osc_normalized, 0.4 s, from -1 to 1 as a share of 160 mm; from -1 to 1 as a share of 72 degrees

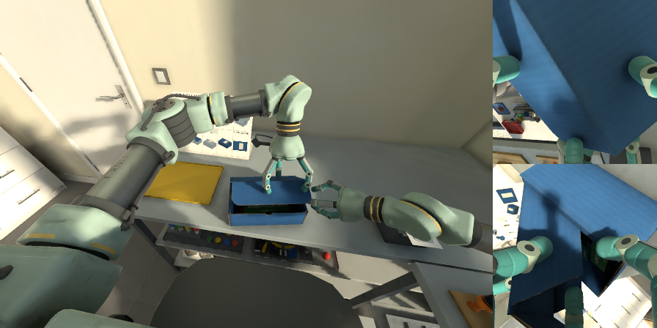R 456 -144 968, 48 68 -55, -87 28 -40, 48, tips 0 -30 147, 25 14 146, -33 18 146. L 448 -42 1034, -28 -7 -96, 93 23 -29, 100, tips 0 57 147, 50 -28 146, -51 -30 146. Base. Head 9 42. Camera 108 12 1406, 73 12 -67, 16 -99 0

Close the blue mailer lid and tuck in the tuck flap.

[-0.035, -0.144, 0.051, 0.001, -0.001, 0.045, 0.35, 0.000, 0.000, 0.000, 0.000, 0.000, 0.000, 0.053, -0.019, 0.000, 0.000, 0.000, 0.000, 0.000, 0.000, 0.000, -0.35, 0.000, 0.000, 0.000, 0.001, -0.013, 0.005, 0.004, 0.010, 0.002, 0.000, 0.000, 0.000, 0.000, 0.000]
